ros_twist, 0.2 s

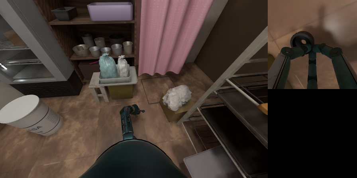R 536 -20 90, 19 -19 -96, -68 68 -27, 1, tips 0 -11 153, 7 4 151, -7 4 152. Base. Head 0 48. Camera 109 0 935, 67 0 -74, 0 -100 0

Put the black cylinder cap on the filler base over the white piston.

twist: {linear: {x: -0.012, y: 0.002, z: 0.037}, angular: {x: 0.02, y: 0.02, z: 0.00}}
gripper: {position: 0.000}
thumb: {thumb_x: 0.000, thumb_y: 0.000, thumb_z: 0.000}
index: {index_x: 0.000, index_y: 0.000, index_z: 0.000}
middle: {middle_x: -0.004, middle_y: -0.005, middle_z: 0.001}
cmd_vel: {linear: {x: 0.000, y: 0.000}, angular: {z: 0.00}}
head: {pan: 0.00, tilt: 0.00}
